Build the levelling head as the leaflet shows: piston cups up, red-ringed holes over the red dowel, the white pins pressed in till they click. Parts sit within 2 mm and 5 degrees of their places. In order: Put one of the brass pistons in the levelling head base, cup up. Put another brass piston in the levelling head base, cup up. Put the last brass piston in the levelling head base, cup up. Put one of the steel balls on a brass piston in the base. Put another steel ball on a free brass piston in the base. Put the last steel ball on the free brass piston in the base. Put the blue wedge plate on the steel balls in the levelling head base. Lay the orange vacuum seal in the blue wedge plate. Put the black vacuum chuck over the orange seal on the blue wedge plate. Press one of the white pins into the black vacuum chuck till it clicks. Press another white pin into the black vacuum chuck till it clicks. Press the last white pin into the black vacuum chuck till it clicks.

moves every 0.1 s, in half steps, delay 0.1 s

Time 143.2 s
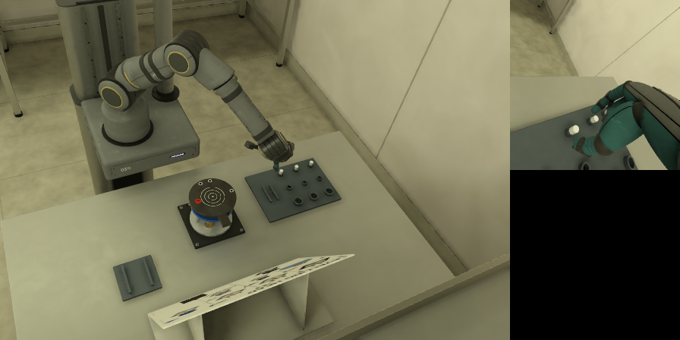C548 R556752485503600507555493583027t513511604i513567605m505536562e485661481

R502506503500500497500
hold
hold
hold
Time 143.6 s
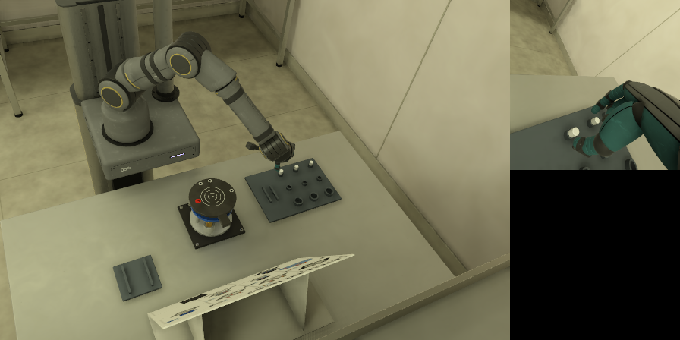C548 R557753486504600507555492583027t513511604i513567605m505536562e486661481

hold
hold
R498498497
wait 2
R498498497i500501501m500500501
Rt500495501i501507501m499501510
Rt500487501i503513501m499511529
Rt500481500i505519499m499537540
Rt500483498i505514498m501549532
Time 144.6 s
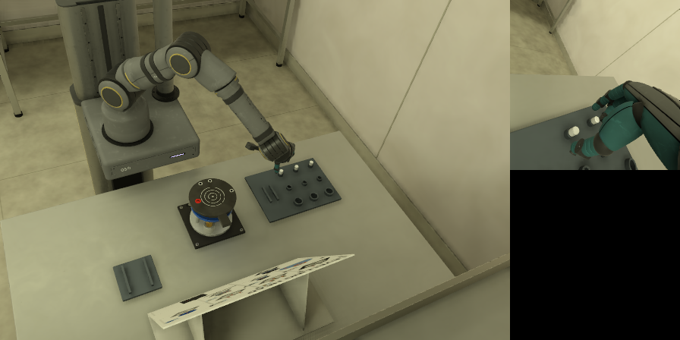C548 R557753485504600507555492583041t513504605i515576607m504539581e485661481

Rt500489498i504510498m501539516
Rm501522502
Rm501511500
hold
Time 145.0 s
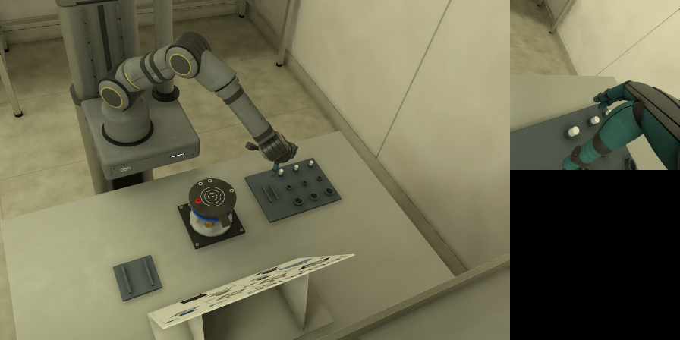C548 R557753485504600507555492583081t513490603i519588605m505584605e485661481

Rm500504500
R499502498t500505502i501494501m500492500
R500506497t500511502i501488501m500488500
R499512496t500511501i500488500
R498518494t500511500i500493499m500489500
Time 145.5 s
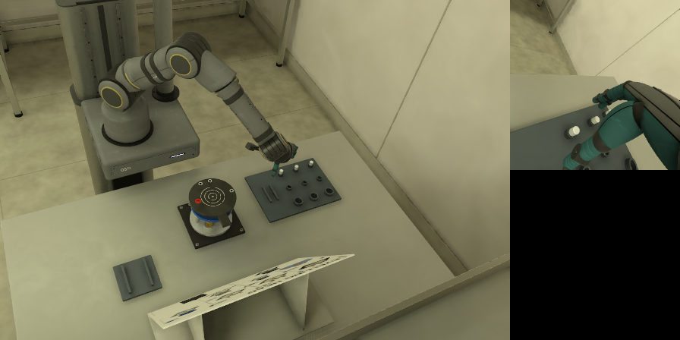C548 R557754485504600507555492583077t513493604i520582606m506583606e486661481

R498524494t500508500i500494499m500488500
R499526496i500490500m500488500
R502524499t500503498i500488500m500488500
R500522500t500507499i500489500m500489500
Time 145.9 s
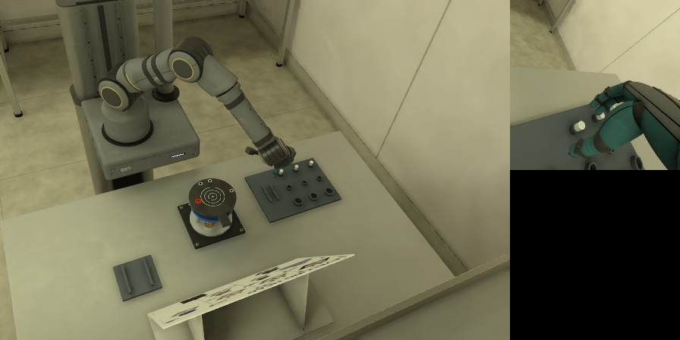C548 R557758484504600507555492583051t513505605i520569606m506567606e488664480

R501514502t500509500i500495500m500494500
Rt500511500i500494500m500496500
Rt500504500i500499500m500498499
Rt500508499i500493499m500494498
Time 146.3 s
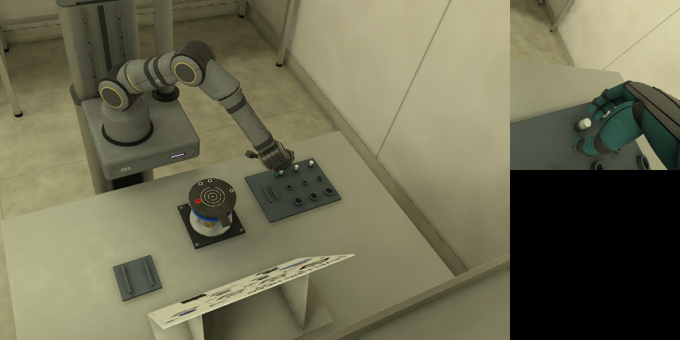C548 R557761485504600507555492583032t513515605i520560606m506559606e489665479

Rt500501500i500498500m500499500
Rt500502500
R497500500t501514497i499494499m500496499
Rt500502500i500500499m500501500
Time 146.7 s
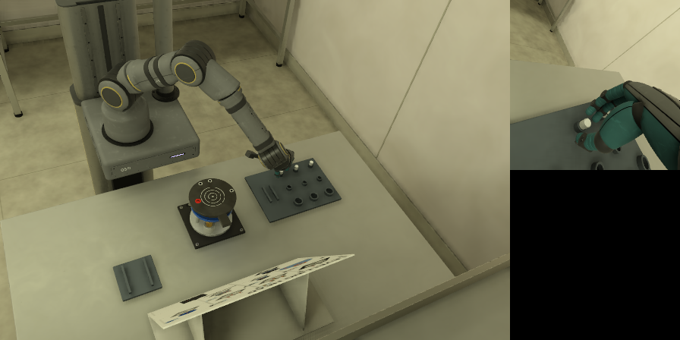C548 R557761485504600507555492583027t513518604i520557605m506557605e489665479

R497498500t500501500i500502500m500502500
R497498500
hold
hold
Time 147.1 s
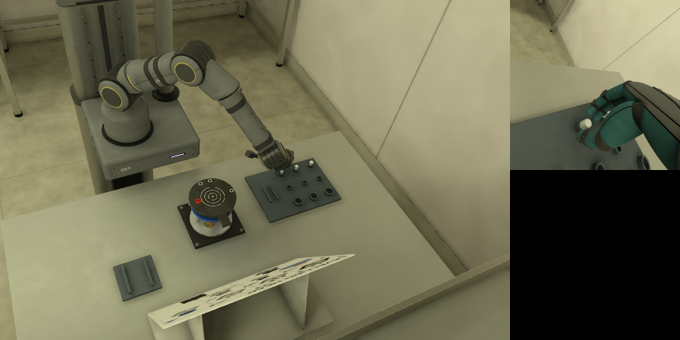C548 R557761485504600507555492583024t513521604i520558605m506558605e488665479

hold
R499500498t500504500i500495500m500495500
R500500500
Rt500504500i500495500m500495500
Rt500503500i500495500m500495500
Rt500503500i500495500m500495500
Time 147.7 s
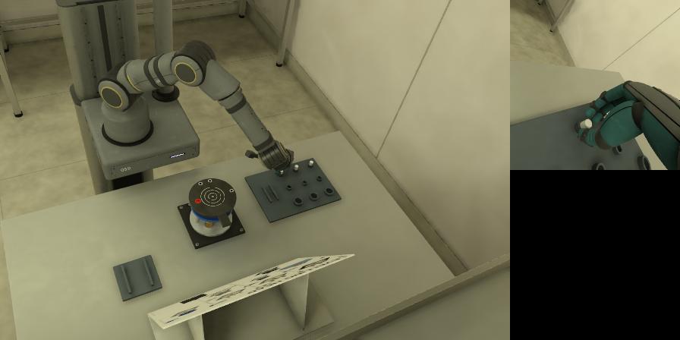C548 R557761485504600507555492583016t513525604i520553605m506553605e489665480

R499496498t500503500i500495500m500495500
R499486498t500504500i500494500m500495500
R495472497i500494500m500495500
R481456489i500497500m500495500
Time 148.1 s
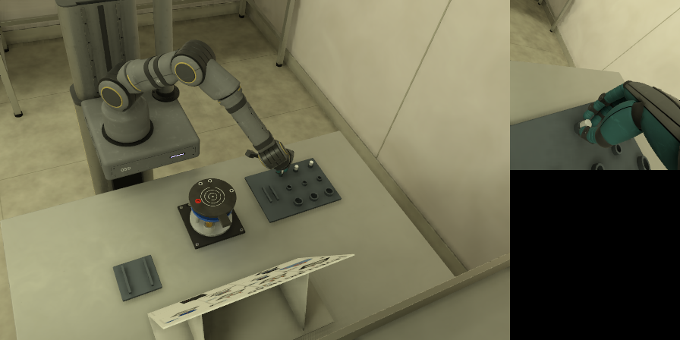C548 R558760485504600507555492583008t513528604i520548606m506547605e488664480

R463446476500498500500t500501500m500498500
R438446460500496500500t500506498i499496498m500498498
R418450448500494500500t501511496i499494497m499497497
R404456443500492500500t501514495i498493497m499496497
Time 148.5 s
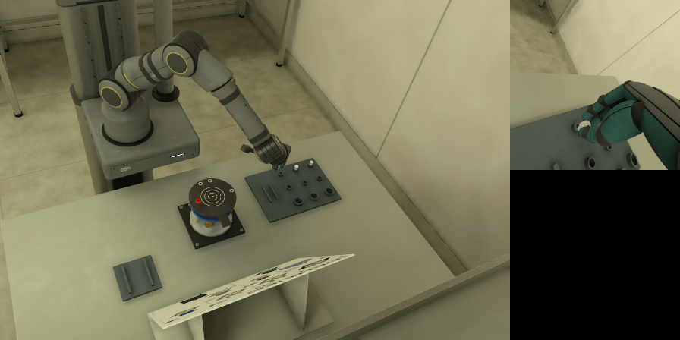C548 R550751481504600507554492584006t513527605i520546606m506545605e480657480

R397458441501490502500
R393460439501490502500m500495498
R392460440500488503500t502511497
R392458440500488503500
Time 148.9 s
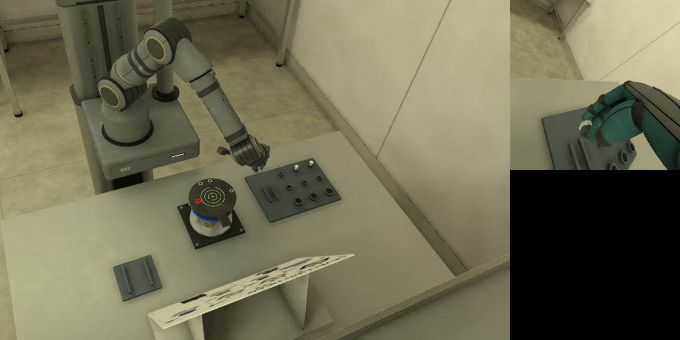C548 R535745471504600507550492586004t512529604i520546605m505545605e473651479

R395458440501488502500
R396460439501490502500
R399462440501490502500
R408468445500492503500
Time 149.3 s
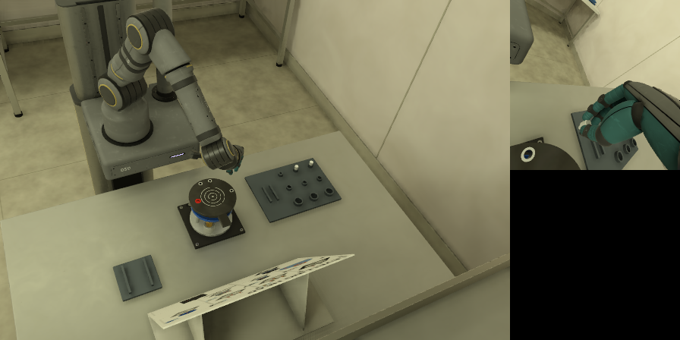C548 R514736459504600507544492590004t513529604i520546605m506545605e461646480

R417476453500494503500
R436492464501496502500
R452506472
R472516481
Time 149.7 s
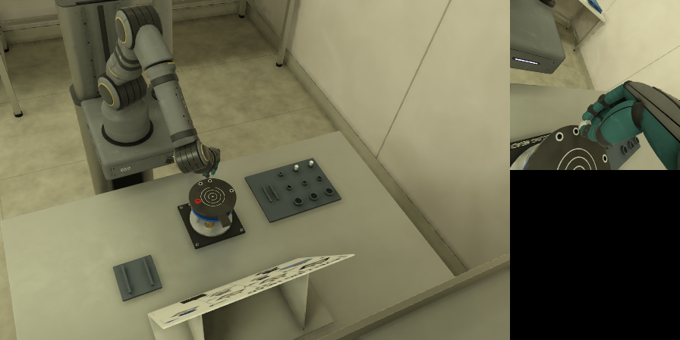C548 R501733452503600507541492591004t513529604i520546605m506545605e458645479

R483518488
R492512493498498501500
R496506498
hold
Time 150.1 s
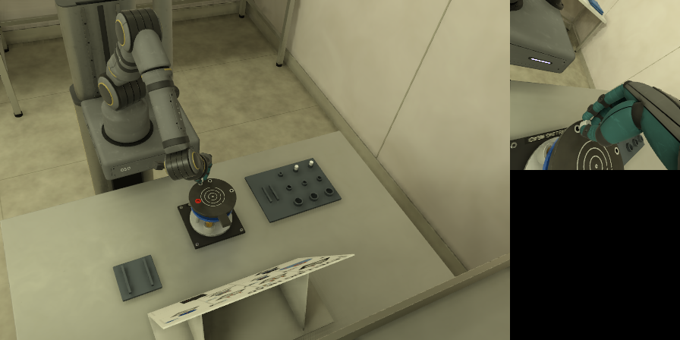C548 R497736450503600507540492591004t513529604i520546605m506545605e459645477

hold
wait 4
R502500499
hold
hold
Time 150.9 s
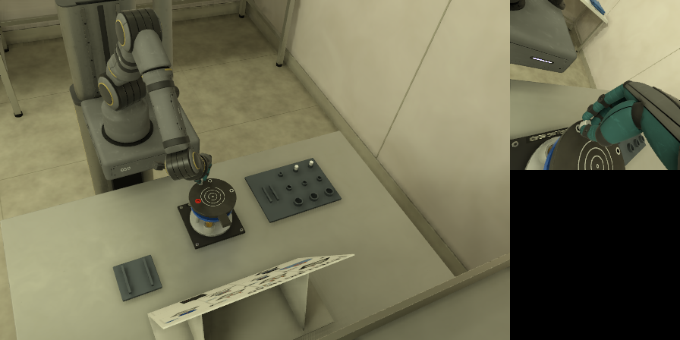C548 R497736450502600507540493591004t513529604i520546605m506545605e459645477

hold
R496500498
hold
Rt500512496m499496498
hold
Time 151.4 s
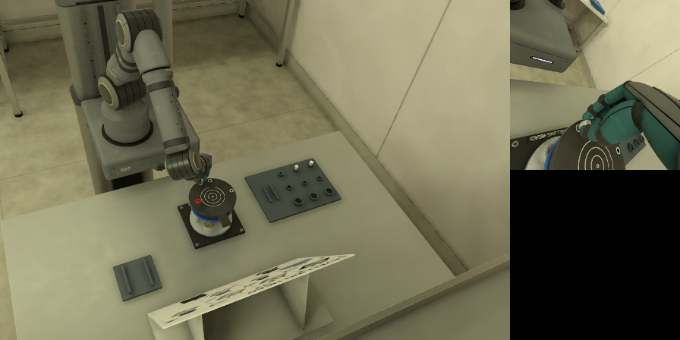C548 R497736450502600507540493591004t513529604i520546605m506545605e459645477

R499502498
R498504497
R498504497
R498504497
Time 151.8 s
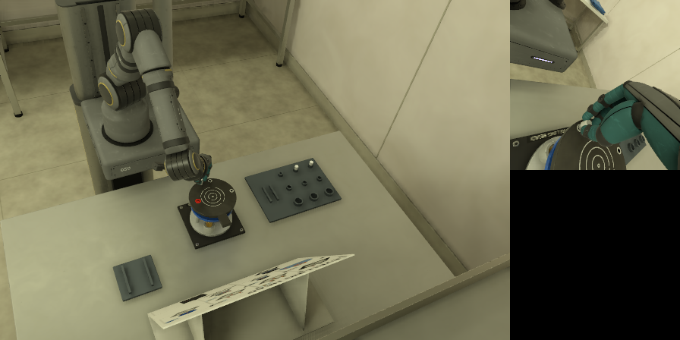C548 R497736450502600507540493591003t512530604i520546605m505545605e459646477

hold
hold
hold
R498504501494500492500
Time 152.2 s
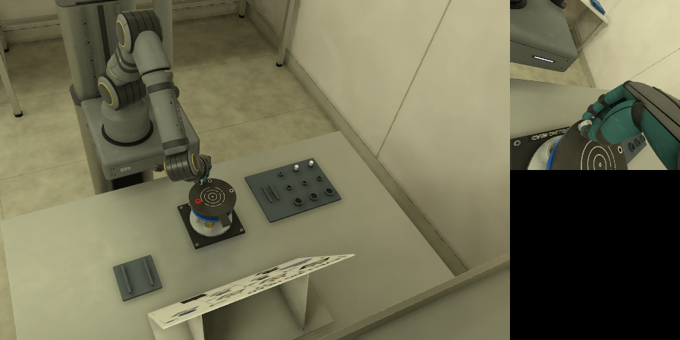C548 R497737450503600507540493591003t512530604i520546605m505545605e459646477

R497506502486500486500
R495510504482500484500
R497512502484500487500
R500512500
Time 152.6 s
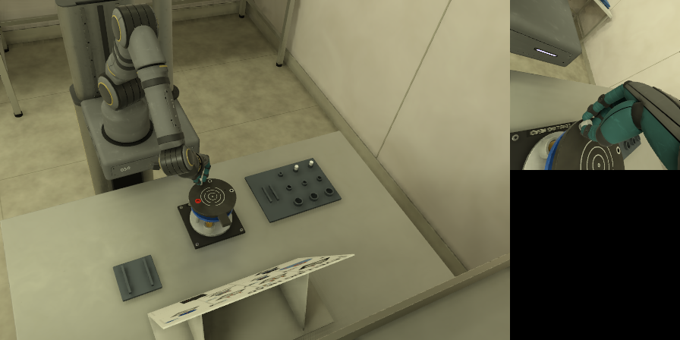C548 R496738450511599498539497592003t512530604i520546605m505545605e455644480

R500512497
R499512496499500498500
R499510496
R499504496504500502500
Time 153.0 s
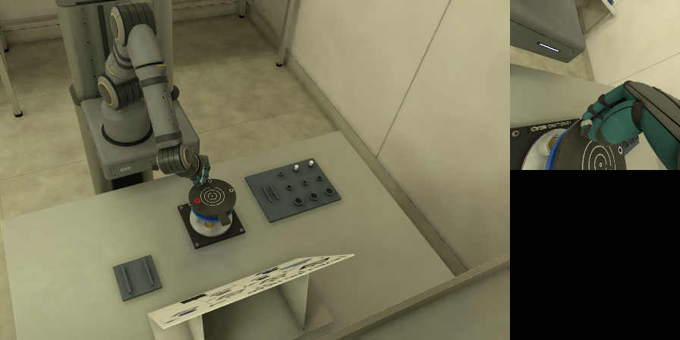C548 R496739450513599497539498592003t512530604i520546605m505545605e455644480

R502496496509500508500
R503492495513500513500
R505492496514500512500
hold
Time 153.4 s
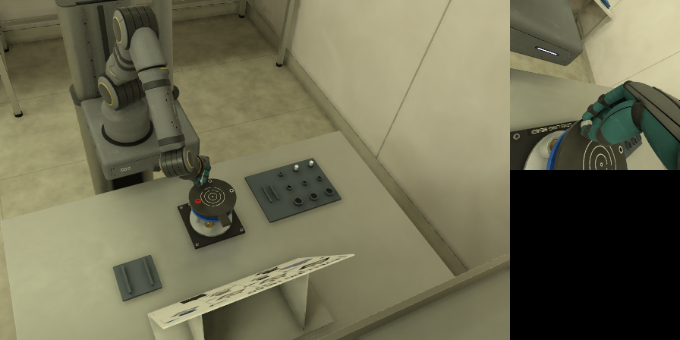C548 R496738450508600502539495592003t512530604i520546605m505545605e457645479

hold
R499498498
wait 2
Rt501506498i499496498m500498499
Rt501500500i500499500m500499500
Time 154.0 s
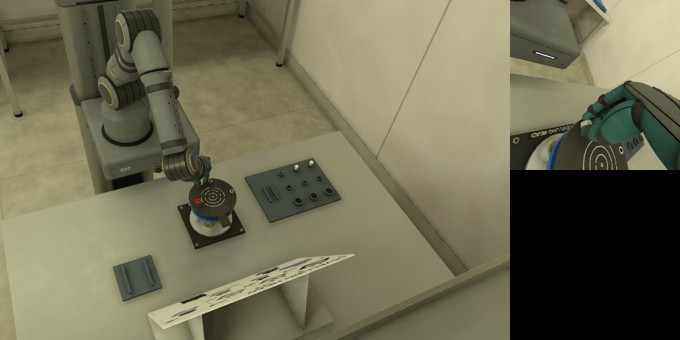C548 R497738450506600505540493592005t512529604i520547606m505546605e458645477

Rt500499500i500501500m500501500
Rt500499500i500502500m500502500
Rt500498500i500502500m500503500
Rt500497500i500503500m500503500
Rt500492500i499510500m500511500
Rt500494500i500509500m500509500
hold
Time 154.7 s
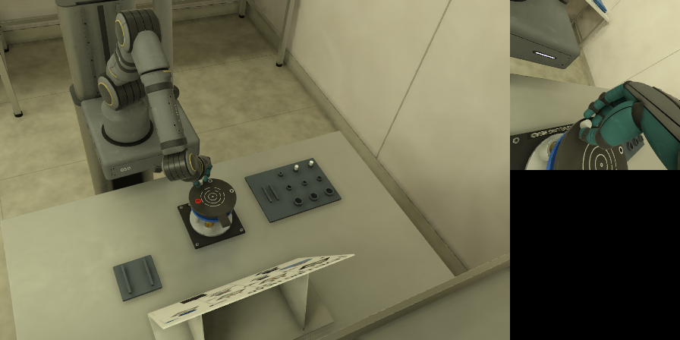C548 R497738450506600505540493592017t512524604i520554606m505553605e458645477

Rm501503500
hold
hold
R500492500
R502480499
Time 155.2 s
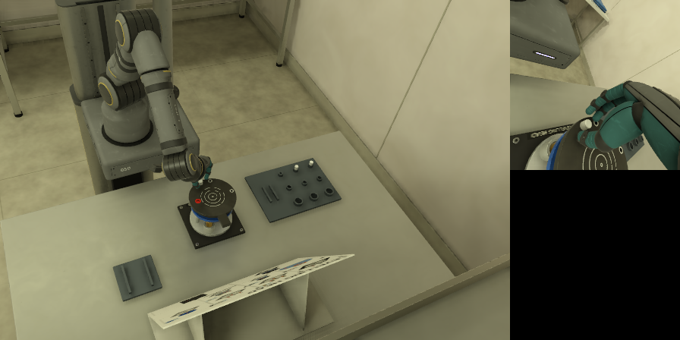C548 R497738450506600505540493592025t512521604i520558606m506558605e458645477

R517472509
R544470524
R572484540501500502500
R592506549
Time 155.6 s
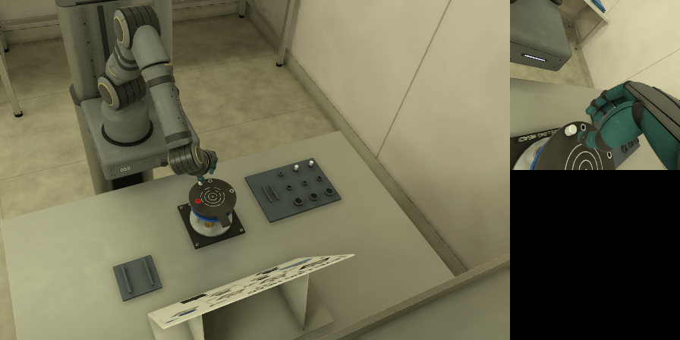C548 R503733453505600505540493592025t512521604i520558606m506558605e458644480

R602522555
R604528558
R605530560
R607534561503500500500
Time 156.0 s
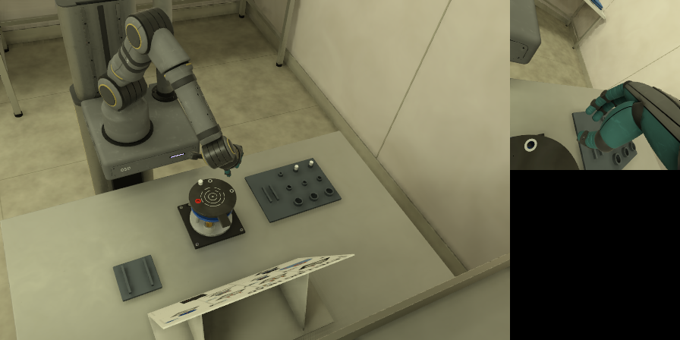C548 R519737462504600505540493592025t512521604i520558606m506558605e464647480

R608538560
R613542559
R613540559500502500500
R611538560500502500500
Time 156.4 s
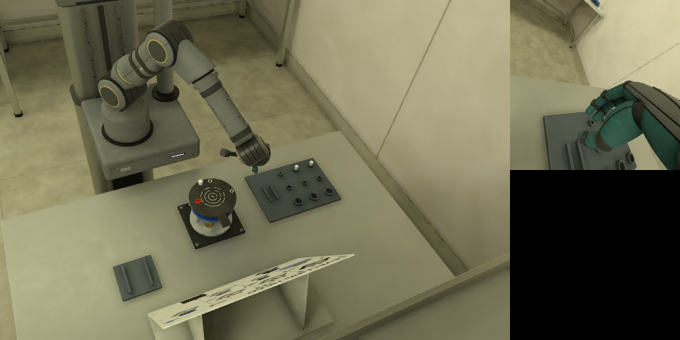C548 R542745474503600507540493591025t512521604i520558606m506558605e478655479

R607536561
R604536558502500499500
R595534553
R577528543
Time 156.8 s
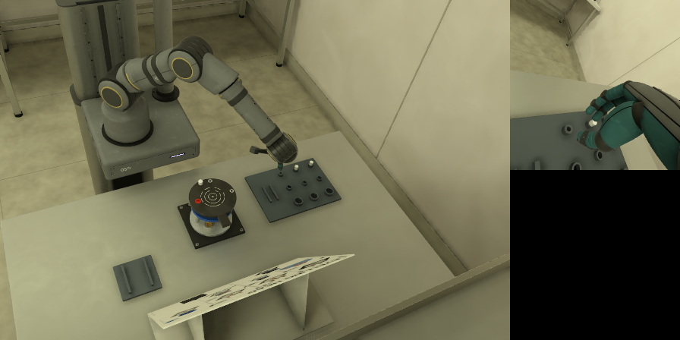C548 R561751485502600507540492591025t512521604i520558606m506558605e490666481

R557524534
R537522524
R521518514
R509510505
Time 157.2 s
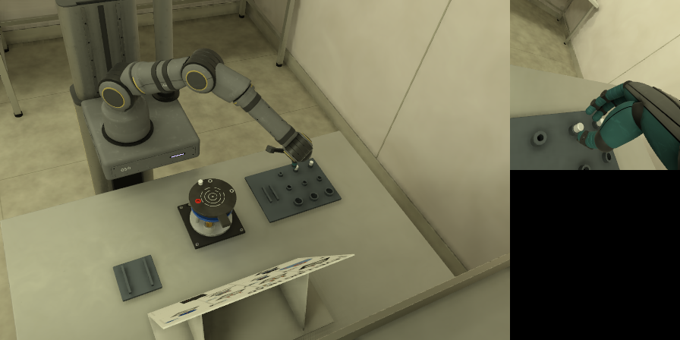C548 R569756490502600507540492591025t512521604i520558606m506558605e495673482

hold
hold
hold
R501508502
R502516503
